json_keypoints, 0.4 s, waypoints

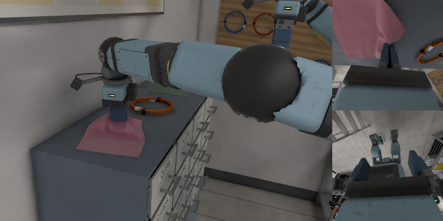R 420 -108 1362, 0 0 -100, 0 -100 0, 94. L 794 88 1155, 4 -18 -98, 20 -96 19, 2. Camera 464 733 1446, 28 -89 -35, -95 -32 6
{"right": {"points": [420.0, -108.1, 1481.8, 419.9, -50.9, 1361.9, 419.8, -164.9, 1361.7]}, "left": {"points": [789.8, 109.9, 1272.8, 796.5, 77.3, 1157.0, 792.1, 98.5, 1152.9]}}

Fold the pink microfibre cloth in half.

{"right": {"points": [419.4, -106.9, 1482.0, 419.4, -49.9, 1362.0, 419.3, -163.9, 1362.0]}, "left": {"points": [773.3, 190.2, 1269.2, 785.3, 135.2, 1162.7, 781.1, 153.1, 1154.9]}}
